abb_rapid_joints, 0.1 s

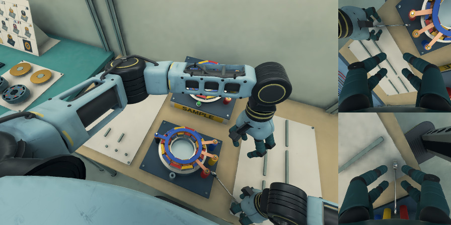R joints 65 65 -115 140 -137 69 118, 239 -190 921, 2 3 -100, -85 53 0, 26, tips 19 -21 131, 19 21 131, -19 21 131, -19 -21 131. L joints 73 2 -79 88 82 -87 -41, 373 -125 1083, -14 -21 -97, 53 81 -26, 31, tips 19 24 131, 19 -23 131, -19 -24 131, -19 23 131. Torso joints 843. Base. Camera 119 25 1530, 51 21 -83, 38 -93 0
T_ROB_R: MoveAbsJ [65.0,65.3,-114.8,140.2,-136.8,68.7,118.0], vmax, fine, tool0;
T_ROB_R: g_MoveTo 26.1;
T_ROB_R: Set_thumb [18.8,-21.3,130.7];
T_ROB_R: Set_index [18.6,21.0,130.9];
T_ROB_R: Set_middle [-18.6,21.1,131.0];
T_ROB_R: Set_ring [-18.6,-20.8,130.8];
T_ROB_L: MoveAbsJ [73.5,2.3,-79.3,87.7,82.5,-87.5,-40.5], vmax, fine, tool0;
T_ROB_L: g_MoveTo 30.9;
T_ROB_L: Set_thumb [18.6,23.7,131.3];
T_ROB_L: Set_index [18.6,-23.4,130.9];
T_ROB_L: Set_middle [-18.6,-23.6,130.9];
T_ROB_L: Set_ring [-18.6,23.4,130.9];
Set_torso [842.8];
Set_base [0.0,0.0,0.0];

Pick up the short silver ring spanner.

T_ROB_R: MoveAbsJ [63.7,64.4,-115.2,138.7,-138.1,67.7,118.4], vmax, fine, tool0;
T_ROB_R: g_MoveTo 26.6;
T_ROB_R: Set_thumb [18.8,-21.5,130.7];
T_ROB_R: Set_index [18.6,21.4,131.0];
T_ROB_R: Set_middle [-18.6,21.3,131.0];
T_ROB_R: Set_ring [-18.6,-21.1,130.9];
T_ROB_L: g_MoveTo 30.7;
T_ROB_L: Set_thumb [18.6,23.2,131.3];
T_ROB_L: Set_index [18.6,-23.2,131.0];
T_ROB_L: Set_middle [-18.6,-23.5,131.0];
T_ROB_L: Set_ring [-18.6,23.7,130.9];
Set_base [0.0,0.1,0.0];
